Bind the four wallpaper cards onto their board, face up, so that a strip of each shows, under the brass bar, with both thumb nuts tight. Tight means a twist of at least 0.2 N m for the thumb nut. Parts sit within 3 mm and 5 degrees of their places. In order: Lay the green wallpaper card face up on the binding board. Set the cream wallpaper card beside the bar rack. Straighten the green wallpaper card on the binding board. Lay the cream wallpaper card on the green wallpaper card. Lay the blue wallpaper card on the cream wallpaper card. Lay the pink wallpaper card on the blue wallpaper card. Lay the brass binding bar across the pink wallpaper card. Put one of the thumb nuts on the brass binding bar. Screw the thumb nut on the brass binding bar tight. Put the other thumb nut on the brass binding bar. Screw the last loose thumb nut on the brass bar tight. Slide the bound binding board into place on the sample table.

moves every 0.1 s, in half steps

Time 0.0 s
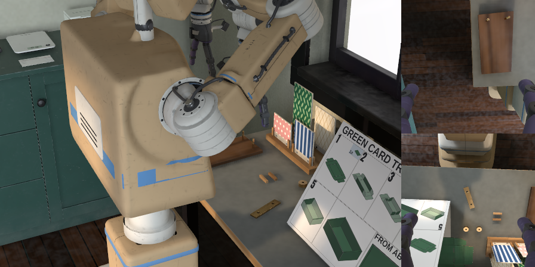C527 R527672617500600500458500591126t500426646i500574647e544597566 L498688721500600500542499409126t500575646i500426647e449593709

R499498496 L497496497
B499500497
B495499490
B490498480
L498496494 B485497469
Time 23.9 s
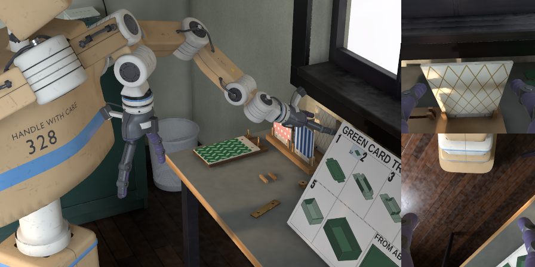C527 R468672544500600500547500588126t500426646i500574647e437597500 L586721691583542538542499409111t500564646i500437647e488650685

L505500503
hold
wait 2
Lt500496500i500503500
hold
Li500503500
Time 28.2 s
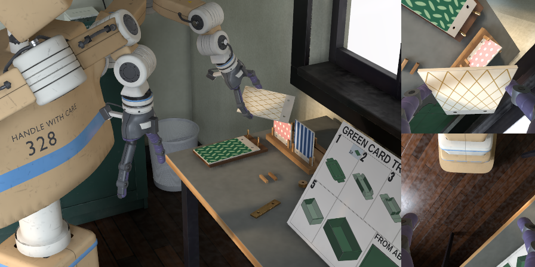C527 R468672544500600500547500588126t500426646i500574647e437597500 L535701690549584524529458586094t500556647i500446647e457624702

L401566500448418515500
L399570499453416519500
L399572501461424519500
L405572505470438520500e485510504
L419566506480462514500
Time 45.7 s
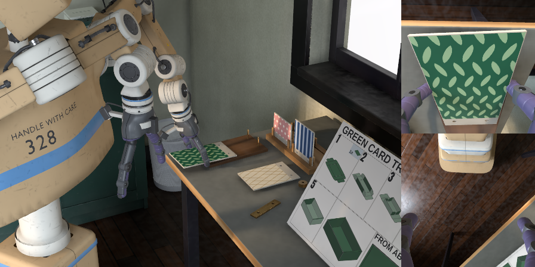C527 R468672544500600500547500588126t500426646i500574647e437597500 L495744689527595515452500588094t500557646i500447647e450631704

L496454498
L503448500
L523454512496500508500e502486499
L545466525491500518500
L551470530487500524500
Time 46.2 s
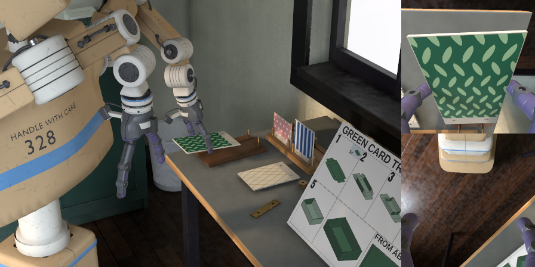C527 R468672544500600500547500588126t500426646i500574647e437597500 L499733691521597512452500588094t500557646i500447647e448627704

L542472525487500524500
L522480513492500515500
hold
hold
hold
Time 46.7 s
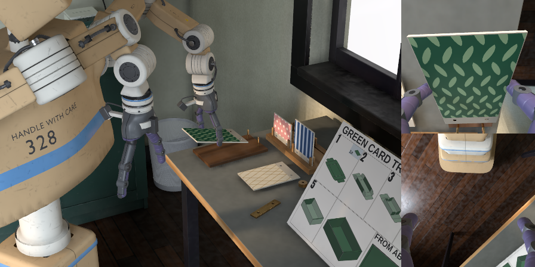C527 R468672544500600500547500588126t500426646i500574647e437597500 L504730695510599505452500588094t500557646i500447647e454627703

hold
hold
hold
L500496500
hold
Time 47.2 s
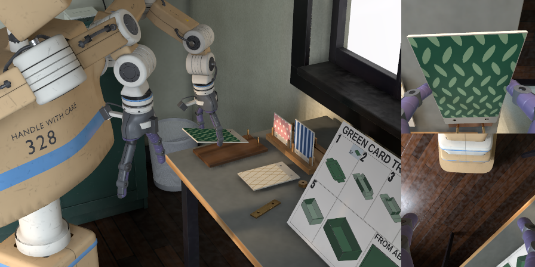C527 R468672544500600500547500588126t500426646i500574647e437597500 L505730695510599506452500588094t500557646i500447647e454627703

hold
hold
L511502507505500490500
L524508513510500481500
L537514519513500476500
L540518519512500477500
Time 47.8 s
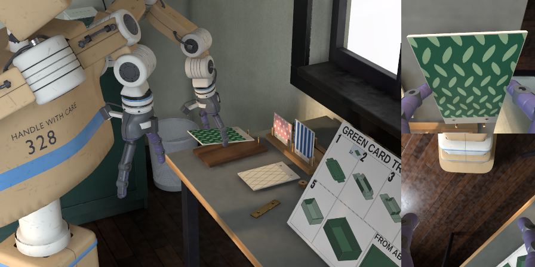C527 R468672544500600500547500588126t500426646i500574647e437597500 L510732697520597511452500588094t500557646i500447647e455628703

L537514516510500481500
L530510514507500486500
L519506510
L510502505502500496500
L503500503
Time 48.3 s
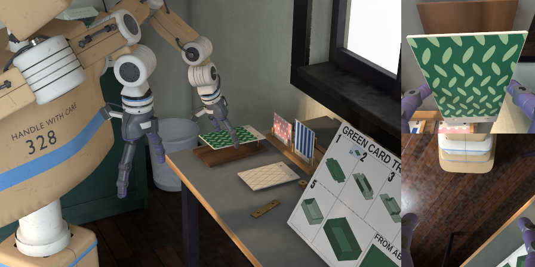C527 R468672544500600500547500588126t500426646i500574647e437597500 L517736701530594516452500588094t500557646i500447647e458630703

L500500503
hold
L494498500
L493498498
L495500497
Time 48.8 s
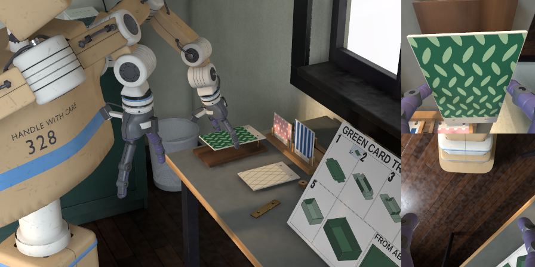C527 R468672544500600500547500588126t500426646i500574647e437597500 L517737701530594516452500588094t500557646i500447647e458630703

hold
L499500496
L500500497
L502500499
L501498502
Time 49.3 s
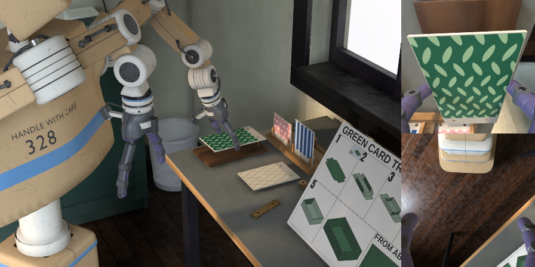C527 R468672544500600500547500588126t500426646i500574647e437597500 L518737701530594516452500588094t500557646i500447647e459630702

L500498503
L495500504
L493502504
L493500501
L495500497
